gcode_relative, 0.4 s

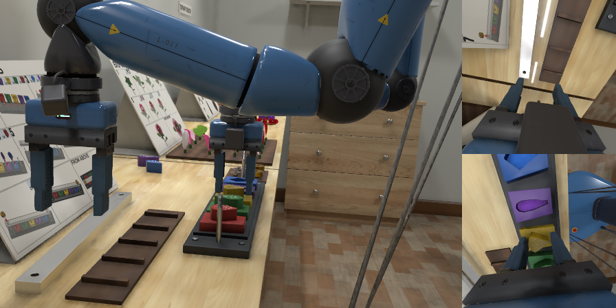R 359 -90 774, 0 0 -100, -100 -1 0, 46. L 521 263 830, 0 0 -100, -100 -3 0, 62. Camera 264 846 1016, 11 -98 -19, -99 -12 5

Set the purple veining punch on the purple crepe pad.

T1 G91 G1 X11.1 Y-14.8 Z22.2
